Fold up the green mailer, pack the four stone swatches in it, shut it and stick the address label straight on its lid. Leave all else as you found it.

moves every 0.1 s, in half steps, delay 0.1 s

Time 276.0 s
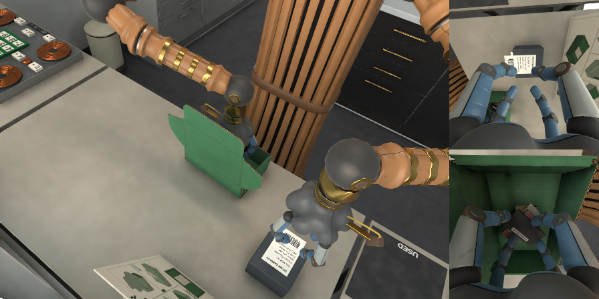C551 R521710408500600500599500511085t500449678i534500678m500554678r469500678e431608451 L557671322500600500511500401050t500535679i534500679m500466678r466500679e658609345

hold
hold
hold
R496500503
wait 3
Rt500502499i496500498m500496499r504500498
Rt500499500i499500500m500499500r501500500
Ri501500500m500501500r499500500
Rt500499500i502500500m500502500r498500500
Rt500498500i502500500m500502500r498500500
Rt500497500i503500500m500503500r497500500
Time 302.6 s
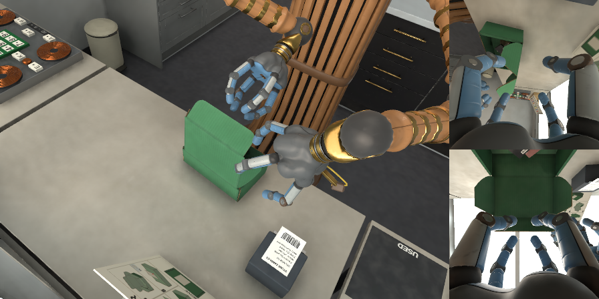C551 R523656412446549432531436429051t500464679i536500679m500535679r464500679e470576481 L536657359454582534517546413111t500565679i565500679m500435678r435500679e658617387

R463462519498490464500t500493500i507500500m500507500r493500500 L509514494511494531500t500505500i505500500m500495500r495500500
R463466519498490464500t500498500i502500500m500502500r498500500e417456618 L507514495511494531500t500502500i503500500m500497500r497500500
R461470521498488464500t500494500i507500500m500507500r494500500e426456626 L507516495511494531500t500505500i506500500m500494500r495500500
R459476521498488464500t500499500i502500500m500502500r498500500 L509514492511494529500t500502500i503500500m500498500r497500500
R457482520500488464500t500493500i507500500m500507500r493500500 L509514492511496527500t500505500i505500500m500495500r495500500
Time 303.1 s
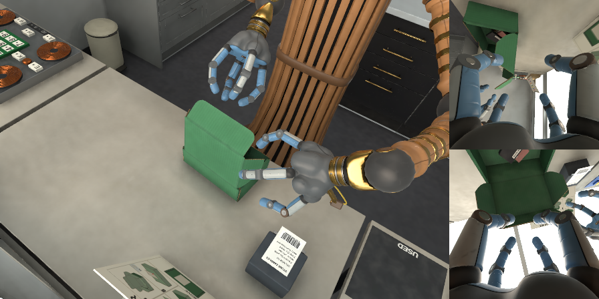C551 R514648416471563428514428432065t500457679i543500679m500542679r458500679e449565513 L537661357432561540507559420123t500571679i571500679m500429678r429500679e665633397

R452484518500488464500t500499500i501500500m500502500r498500500 L507512493510496525500t500502500i502500500m500498500r497500500
R450490517498490464500t500494500i506500500m500507500r493500500e463480636 L506510497510496521500t500505500i504500500m500495500r495500500
R448496515498490464500t500499500i502500500m500502500r498500500 L504506499507496515500t500503500i503500500r497500500
R445500511498488464500t500493500i507500500m500507500r493500500 L504504499503498508500
R443504510498488464500t500499500i502500500m500501500r499500500
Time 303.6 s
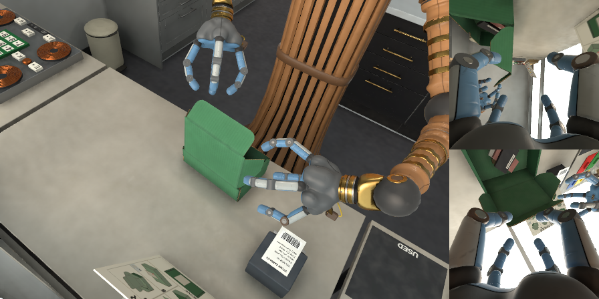C551 R501647420499567426496426433076t500452679i548500679m500548679r452500679e441560547 L538663356421546541498565424132t500576679i575500679m500424678r424500679e665640403

R441506508498488464500t500494500i506500500m500506500r494500500
R438512507498488464500t500499500i501500500m500501500r499500500 L500498502
R436518503498490464500t500493500i507500500m500507500r493500500
R435522499498490464500t500499500i501500500m500501500r499500500
R432528495498490466500t500494500i506500500m500506500r494500500e515444436
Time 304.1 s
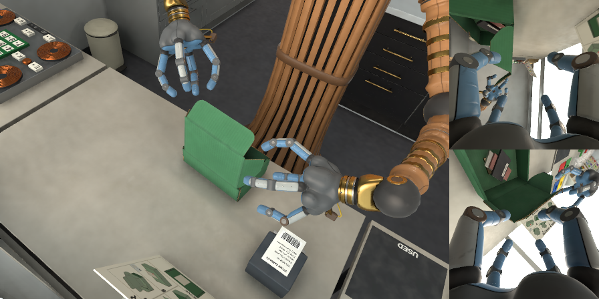C551 R485651421529561426477430433090t500445680i555500679m500555679r445500679e442547554 L538663356422546541499565424132t500576679i576500679m500424678r424500679e665640403

R432534491498490466500t500499500i501500500m500501500r499500500e512474427
R434540491499490468500t500494500i506500500m500506500r494500500e506510426
R437538486499492470500t500499500i501500500m500501500r499500500e498546440
R451534488500494474500t500494500i506500500m500506500r494500500e493566461
R466528492499494482500t500490500i510500500m500510500r490500500e492570479
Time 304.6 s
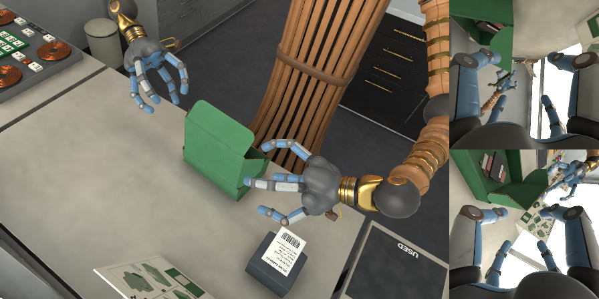C551 R469661417551548429463438431098t500441680i559500679m500559679r441500679e443552540 L538663355422546541499565424132t500576679i576500679m500424678r424500679e665641403

R481516497498498490500t500485500i515500500m500515500r485500500e496546487
Rt500487500i514500500m500514500r486500500e500516488
Rt500492499
R506498501500500502500
R504500499e500510490 L500500502
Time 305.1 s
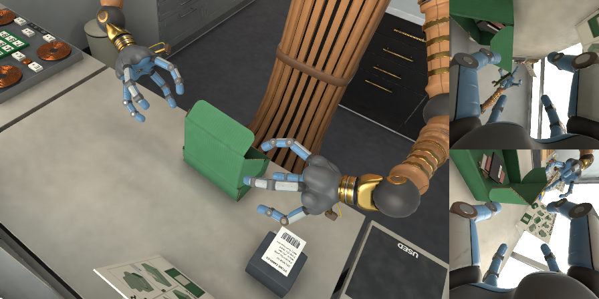C551 R466663416554546429461440431131t500424679i575500679m500575679r425500679e442556539 L538663356422546541499565424132t500576679i576500679m500424678r424500679e665641403

R514508487504500501500e501514484 L486506513497500496500
R528516473509502505500e503516471 L468514524497500492500
R539518465509500507500 L459518531496500490500
R541518465508498509500 L459520533494502489500e476492490
R540514471508498511500 L466518536492502491500e482492491
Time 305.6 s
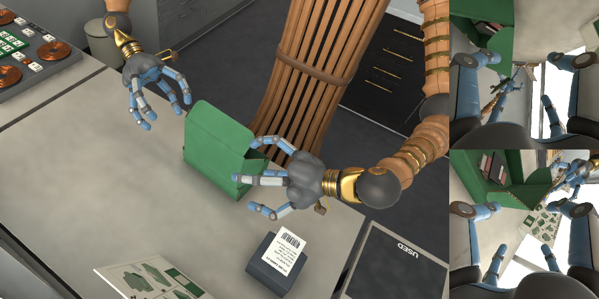C551 R473668409552552433464442427132t500424679i575500679m500575679r425500679e443558532 L530667361425553540502563422132t500576679i576500679m500424678r424500679e661640402

R537510479508500509500 L474512537491500493500
R535506492508502509500 L485506533491500493500
R536502500506502509500 L494502534493500493500
R533500502504500511500 L496502533491500493500
R533500502504498511500 L494504534489500496500
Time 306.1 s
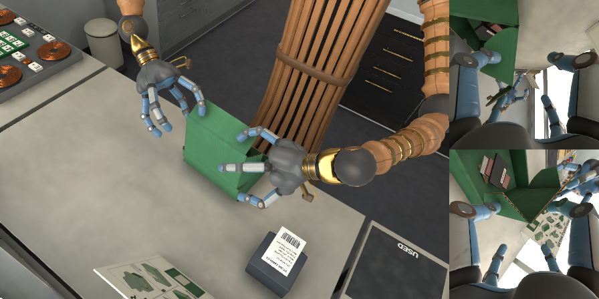C551 R482670406547561436469444423132t500424679i575501679m500575679r425500679e446553526 L525670370429561536506556417132t500576679i576501679m500424678r424500679e662641403

R533502500502496514500i501499499 L493504532487502498500
R531504501499496516500 L497504531486506498500i500499500
R527504505497494517500 L501502530484506499500
R526502512494494515500 L505502528482506501500m501500501
R522502510494494513500 L506500523484506503500
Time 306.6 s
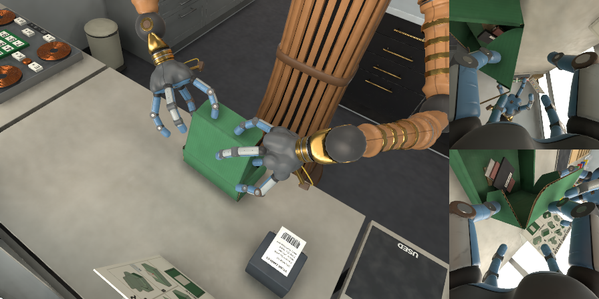C551 R490671407541566437481439423132t500423679i576501678m500575679r425500679e446551525 L525672377432567530503543410133t500576679i577501679m499423678r424500679e665643405

R518500509496496511500 L505500519489504504500i499498500m502501501
R511500504497498507500i500498501 L504500511494502503500
Rt500501501
Lm503501500
R502500502 Li498498500
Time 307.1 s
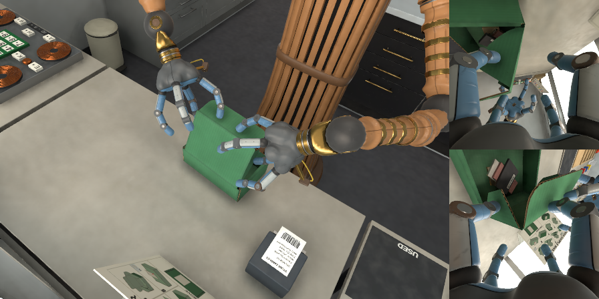C551 R492672408539567437486436424133t500423679i577500679m500575679r425500679e446551526 L526672380431567528500538408133t500576679i577500679m499423679r424500679e666645406

Rt500502500
R502498502500500502500i496499500m500497500r503500500
R505500503499500504500t500505499i491500499m500492499r508500499 L503500506496500501500
R514506508493498509500 L509506515489502504500i497499500m503502499e512506508
R519510515491496516500i493500500m500496500r504500500 L515510526483506507500
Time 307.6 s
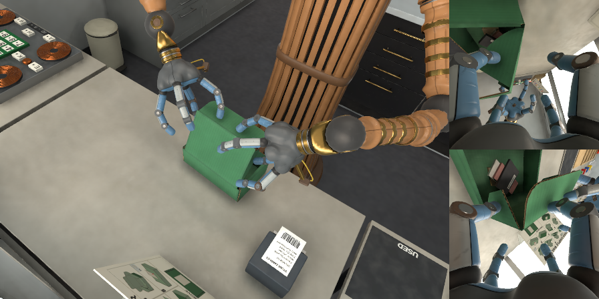C551 R493672409538567436489435425124t500426679i574501678m500569679r431500678e445553527 L526672381431567526499535406132t500576679i576499679m500424679r424500679e668645407

R521512519489496520500t500502500i497499500m500501500r499500500 L519512527479506508500
R523514518487496520500t500504500i495499500m500498500r502500500 L517512528479506510500
R523514518485496519500t500503500m500498500r502500500 L515514526479506510500i499499500
R521516517485496519500i497498501m500499500r501500500 L514514522479504510500i500499500
R521518517487496518500 L516516522481504509500m500500501
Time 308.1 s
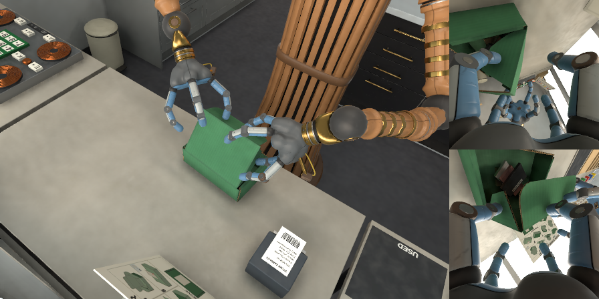C551 R498676414529565430505426433120t500428679i571502678m500568679r433500679e442566537 L530676387426565516492515402132t500576679i575499679m502424678r424500679e675653417

R519518517487496518500t500501500m500501500r499500500 L516516522482504511500
R518518513487496518500i498498500 L514514520482504511500
R517516513489498516500m500502500r498500500 L513514518483504509500m499500500
R514514510490500514500i498498500 L510514512487502506500i499500501m499500500
R508508511492500512500 L510508509490502504500m499500500
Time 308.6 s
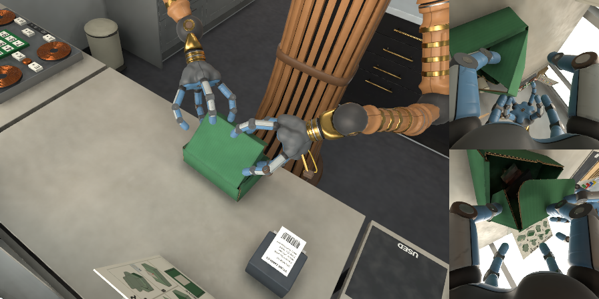C551 R502680418523561424518421442122t500427679i572502678m500569679r431500679e441579545 L533680391421561509488498401133t500576679i576499679m501423679r424500679e681660429

R501494520t500501500 L519492505
R495482531i498497500 L529478501i499500500
R492472536t500497500i503497500m500506500r494500500 L538470499500500500500
R492468538t500498500i502498500m500505500r495500500 L540468499i500500499
R494468538t500496500i505498500m500506500r494500500 L540468497
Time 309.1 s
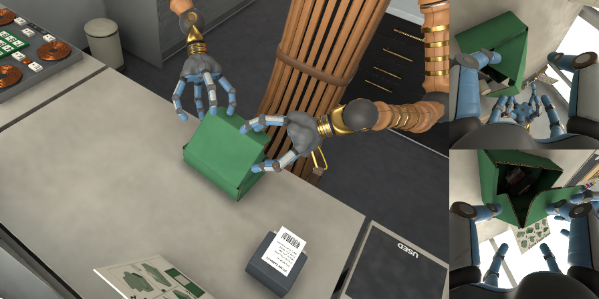C551 R501675425521560423520420443127t500426679i573501679m500573679r427500679e440576555 L541675392421560508487496401133t500576679i575500679m500424679r424500679e687659432

R494474534i504499500 L536474498
R495486519i504499500e500480510 L520486499
L506496499
Ri500500501
R502500500i499500500
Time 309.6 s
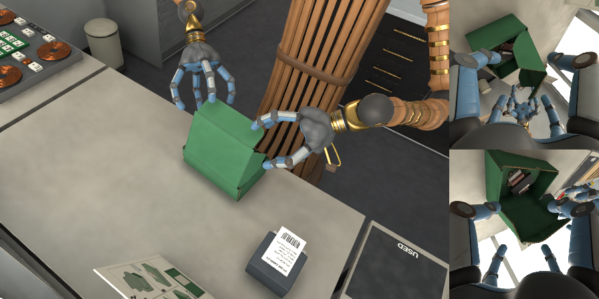C551 R500671430521560423520420443132t500424679i577500679m500576679r424500679e440572559 L546671391421560508487496401133t500576679i576500679m500424679r424500679e691658432

hold
hold
hold
R504498499
hold
